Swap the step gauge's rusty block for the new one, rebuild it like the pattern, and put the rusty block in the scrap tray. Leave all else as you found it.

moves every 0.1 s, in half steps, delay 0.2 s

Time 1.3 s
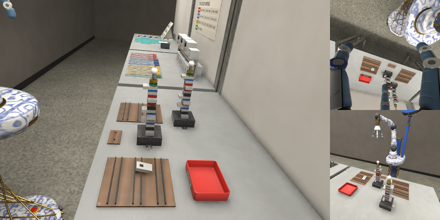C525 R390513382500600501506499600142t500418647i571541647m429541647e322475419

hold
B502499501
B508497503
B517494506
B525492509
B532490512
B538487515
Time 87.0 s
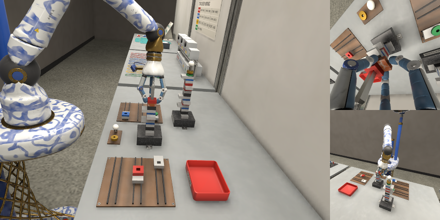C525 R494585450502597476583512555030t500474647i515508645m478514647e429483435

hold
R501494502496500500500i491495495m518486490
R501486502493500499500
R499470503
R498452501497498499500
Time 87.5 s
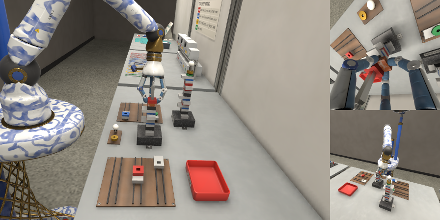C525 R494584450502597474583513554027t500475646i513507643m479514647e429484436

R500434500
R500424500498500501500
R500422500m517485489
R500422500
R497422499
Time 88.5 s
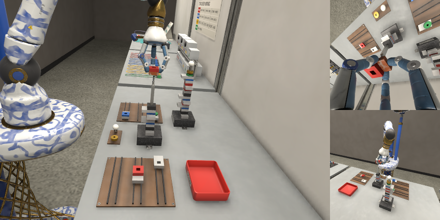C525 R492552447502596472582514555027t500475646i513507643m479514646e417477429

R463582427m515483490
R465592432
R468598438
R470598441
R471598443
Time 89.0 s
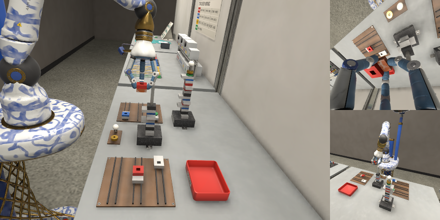C525 R483570428502596472583514555027t500475646i513507643m479514646e411475424

R471600443i492496496m515482490
R472602445
R472602445
R471600447e556524511
R474594453
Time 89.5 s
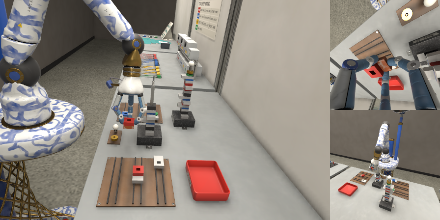C525 R475597413501596472583515554027t500475646i513507643m479513646e421478424

R482578467i493496497m515482490
R490556478
R497528490
R498508496
hold
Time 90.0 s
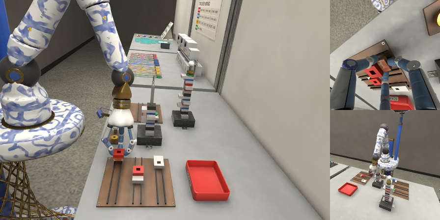C525 R470618403501596472583515554027t500475646i512507644m479513646e434485427

hold
R499514498502498499500
R499526498503498501500i494496497m515481490
R499520498
hold
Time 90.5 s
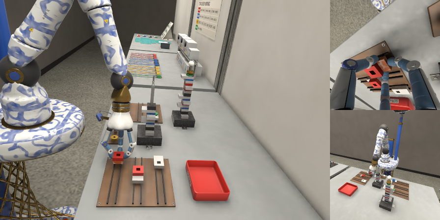C525 R470621403502596473582514555027t500475646i512507644m478513646e436486427

hold
Rt500492500i504502500m495503500
Rt500493499i504502499m496503499
hold
Rt500494499i504502499m495503499
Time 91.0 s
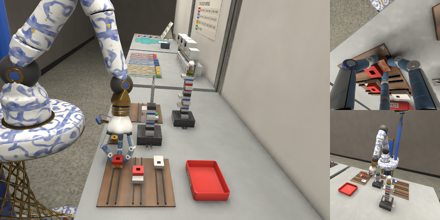C525 R470622403502596473582514555033t500470646i514508643m476514646e437487427

R500500500t500497501i506504502m497502501
Rt500499501i504503503m498501501
Ri501501502m500500501
Ri500500501
Ri500500501
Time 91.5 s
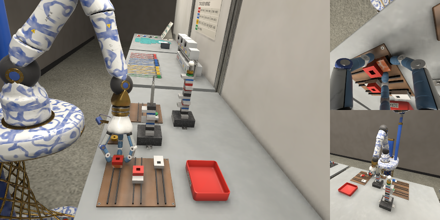C525 R470622403502596473582514555044t500466646i520511645m472516647e437487427

Ri500500502
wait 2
R498488496520502503500t500501500i510505500m499500500
R500474491539504504500i511506500
R503470476540504503500i508505500
R503478469530502502500i503502500
R503490469519502501500
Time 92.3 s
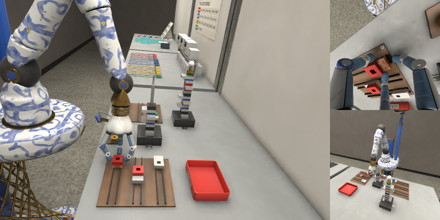C525 R470618402499599489583506555049t500467646i528516647m472516647e432484410

R503498469
R501500481
R501500493
hold
hold
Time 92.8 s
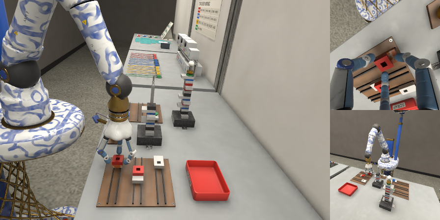C525 R471617396498600501584501555050t500467646i529517647m471516647e430484401

R500502500499498498500t500505500i495497500m505497500
R501504502t500511500i490494500m510495500
Rt500512500i490494500m511494500
Rt500512500i489494500m511494500
Rt500502499i499499499m503497498
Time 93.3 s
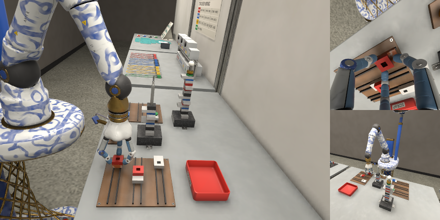C525 R471617396499600500583501556036t500474647i522512647m477514647e431484401

Rt500504497i496498497m507493496
Rt500508495i492495495m511490493
R500498500t500507497i494497497m508492496
R500488500
R503476501i495498498
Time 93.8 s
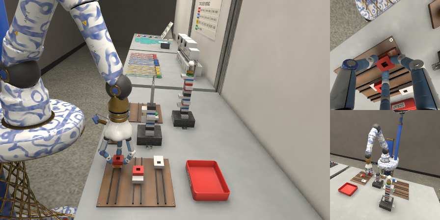C525 R471617396499600500583501556033t500474647i520511646m479514647e430484402

R519462501
R545456503
R579474507500498500500
R605500509
R616514508499498498500t500508497m508491496
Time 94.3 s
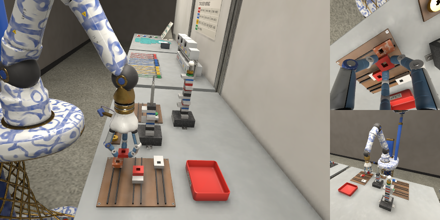C525 R480609397499600500583501556033t500474647i519511646m478514647e429483403

R609516507i494497498m509490495
R583518507t500510496i493497497m510490494
R559518504i492496497m511489494
R530512502
Ri493496497
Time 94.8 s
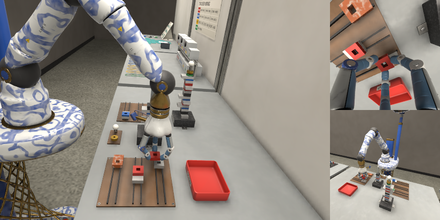C525 R505614399499600500582501557033t500474646i519511646m478513647e446495402

Rt500508497i495497498m509490495
R500498500t500507498i497498499m507491496
R500500500
R499508498497500499500
R499514498496502500500m508492496
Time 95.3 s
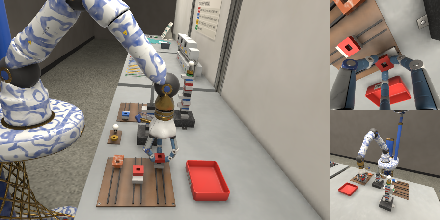C525 R506614399500600500582500557033t500474647i519511646m477513647e446495402

R499516498
R499514498
hold
R500502500
hold
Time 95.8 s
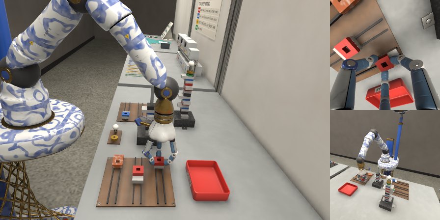C525 R505618398500600498583502556033t500474647i519511646m477513647e448497403

hold
R500502500t500504498i499499499m504496498
Rt500499500i499500500m501500500
Ri501501500m499500500
Rt500498500i502501500m499500500
R500500500t500498500i502501500m498501500
R500498504t500497500i503502500m497501500
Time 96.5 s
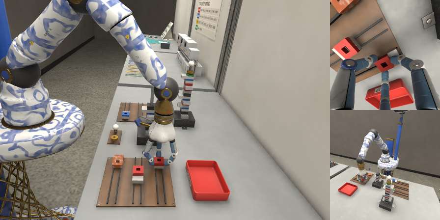C525 R505618398500600498583502556037t500471647i520512646m476514647e448497403

R500496521501500502500t500496500i506504501m496502500
R498496538t500497500i506504501
R498500538498498501500t500499500
R497508529488498500500i503501500
R500520516472500499500
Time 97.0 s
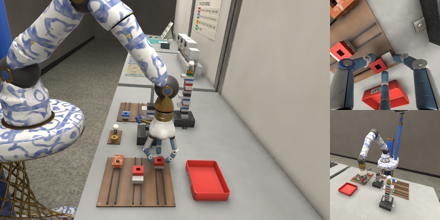C525 R505618405499600496582503557047t500468647i526516647m472516647e448497406

R501526511462500498500
R501518506471500497500
hold
R498500496
hold
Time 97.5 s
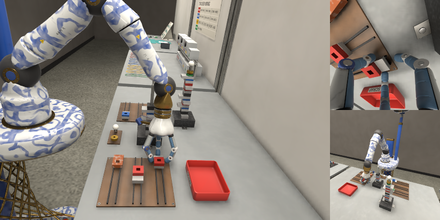C525 R505622406500597477582513555048t500468647i528516646m472516647e452499420

hold
hold
Ri497498501
hold
Ri496498500
hold
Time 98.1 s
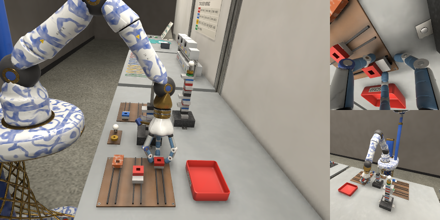C525 R505622406501597476582513555047t500468647i527515647m472516647e452499420

hold
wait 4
R500500500499500498500t500506500i495497500m506497500
R499500498t500512500i490494500m511494500
Rt500513500i489494500m512493500
R499498498t500499499i495497499m506496499
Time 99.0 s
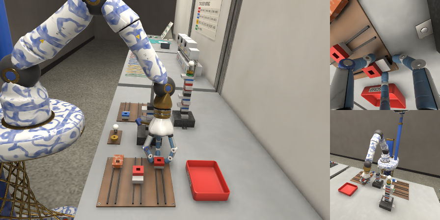C525 R505622406501597476582513555036t500473647i520511647m476514647e451498421

Rt500505498i495497498m506495497
Rt500511495i488493493m514490492
R501500497498500501500t500519493i482490489m518488490
Rt500520492i480488488m519485489
Rt500518492m516483490
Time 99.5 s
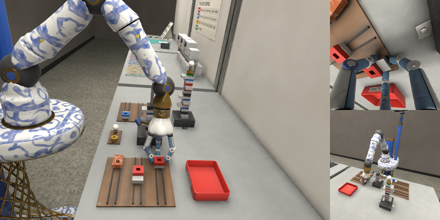C525 R505622406501597476582513555029t500475647i517510647m482516647e451498421

R500498496m514481490
R500492496496500500500m514480491
R500484496493500499500
R499472498493500499500i484491490m515480490
R499458503
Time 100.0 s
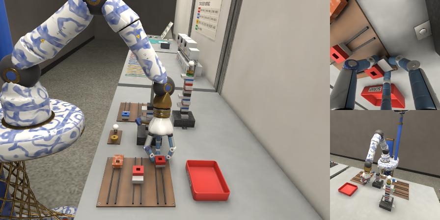C525 R505620405501596473582514555027t500475647i513508645m480514647e451498422

R502430508i487491492
R505406518
R508394532
R510392543i488491493m517481489
R511390546
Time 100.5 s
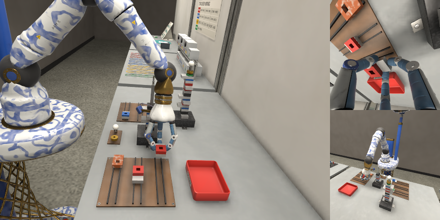C525 R506601409502596472582515555027t500475647i512508645m479513647e442490423

R511390546
R512392548
R512392551
R505394554i489491493m517480488
R497398561
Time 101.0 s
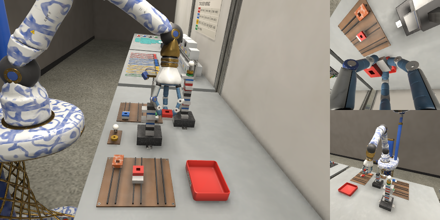C525 R509573422501596472582515555027t500475647i512507645m479513647e433484425

R483412569499500498500
R468428579i490492494
R449458582
R439484581
R446504564
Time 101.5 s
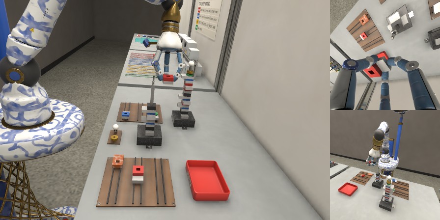C525 R502552441503596472582514555027t500474647i512507645m479512647e426481429

R462510543i491493495m517480488
R481508519
R494504506
R498500501
Ri492493495
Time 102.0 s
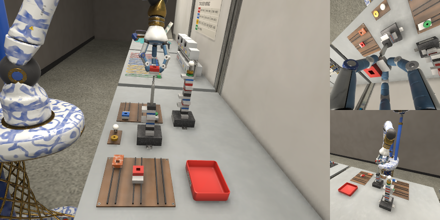C525 R494554450502596471583514555027t500474647i512507645m479512647e421479431

hold
R502502499501502502500
R503508501
R503516501501500502500t499520492i493493496
R500522500
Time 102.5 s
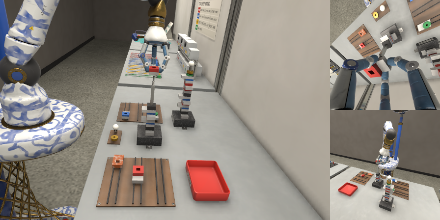C525 R494555451501596472583515554027t500474647i512507645m479512647e422480431

R500522500
R500520500
R500516496
R500510491
R500508496
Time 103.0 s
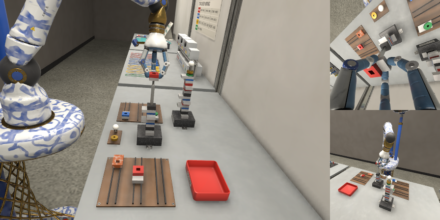C525 R494561450501596472583515554027t500474647i513507645m479512647e423480432

R500510500t499520491i494493496
R500512504
R499510503
hold
R500500500
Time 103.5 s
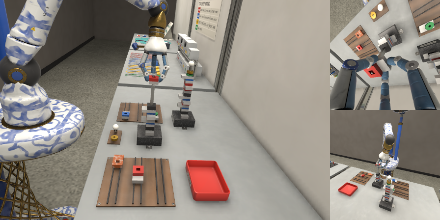C525 R494564450501596472583515554027t500474647i513506645m479512647e424480432

hold
hold
R500500500503500501500t499520492i495494497m518480488
R499504498505500502500
R499510498
R500516500
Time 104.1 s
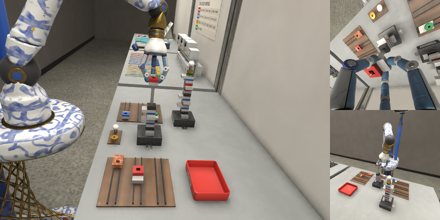C525 R494564450500597474583514555027t500474647i513506645m479512647e424480432

R500522500t499520491i495495497
R500526500
R500540500
R500554500
R500560500
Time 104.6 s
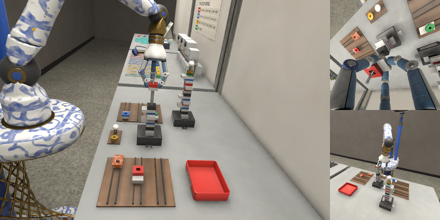C525 R494571450500597475583514555027t500474647i513506645m479512647e426481432

R500556500
R500544500
R500528500
R500512500
hold
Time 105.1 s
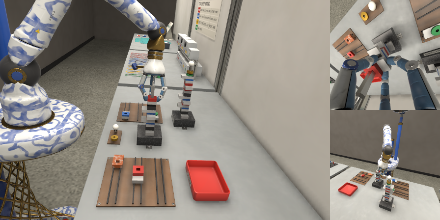C525 R494585450500597474583514555027t500474647i513505645m479512647e430484434

hold
R500500500t499515494i496497498m514485491
R500502500t500505498i499499499m505495497
Rt500499500i501500500m499500500
Rt500499500i501501500m499500500
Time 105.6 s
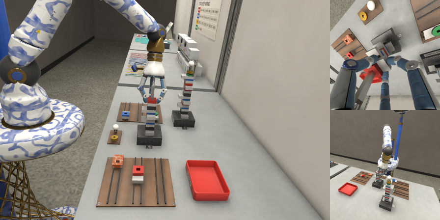C525 R494585450500597475583514555030t500472647i514506646m478513647e431484434

Rt500499500i502501500m499501500
R500496500t500498500i502501500m498501500
R499476507t500495499i507504500m496502499
R498450513502498499500t500491499i513509501m493503499
R496420514502492499500t500495499m495502499
R498396508503484501500t500499500i508506501
R498384501505478502500t500503500
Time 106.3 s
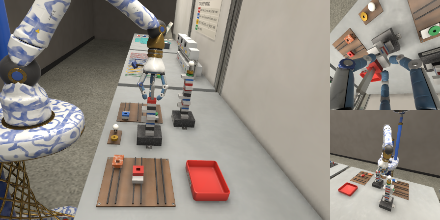C525 R494576452501597475581513557049t500464647i525513646m472516646e427482433

R497384490505474502500
R496400463508464502500i501501500m501500500
R495428437509454504500
R494484414509454504500
R495538407507462505500
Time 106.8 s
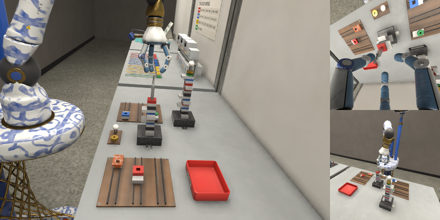C525 R493551448506598482565510576050t500467647i528516647m471517646e415476426

R496570409506470506500
R495580412505474504500
R494584414504474503500
R494584414504474503500
R495582416504476503500
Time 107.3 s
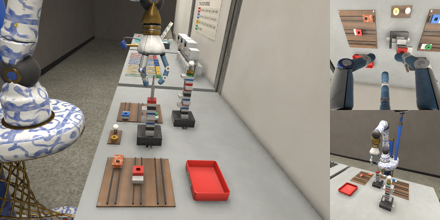C525 R492566423506599492535506593050t500467647i529516647m472517646e413475419

R497582415504476503500
R495582416505476504500
R494584414503476505500
R494584414502476504500
R495584416502474504500
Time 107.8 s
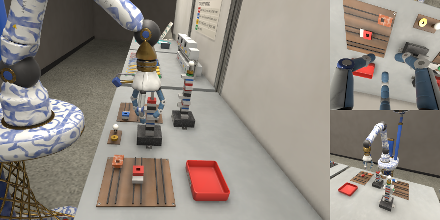C525 R491588401503600497514502599050t500467647i529516647m472517646e423479412

R497582420502476504500
R497580427502478504500
R497566445501484502500
R497548465500490500500
R499526485
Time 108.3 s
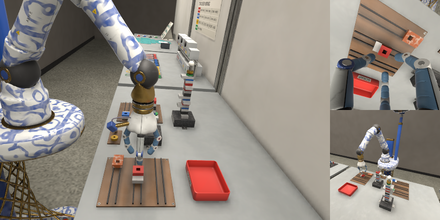C525 R490609381500600500493500600050t500467647i529516647m472517646e436488400

hold
hold
R501498502500500500500
hold
R500500500
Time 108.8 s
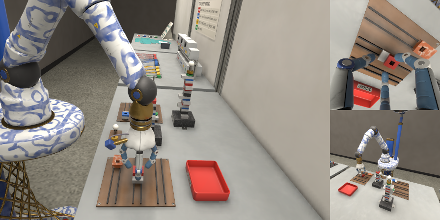C525 R489612379500600500491500600050t500467647i529516647m472517646e438490398

hold
hold
R501518502
R501536502498502501500
R500542500
R498536501
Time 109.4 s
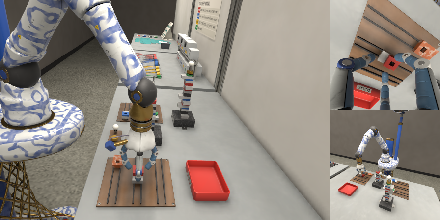C525 R490616379499600500492500600050t500467647i529516647m472517646e440491397

R498520501
hold
hold
hold
R497500499t500505500i495497500m504497500
Rt500511500i490495500m509495500
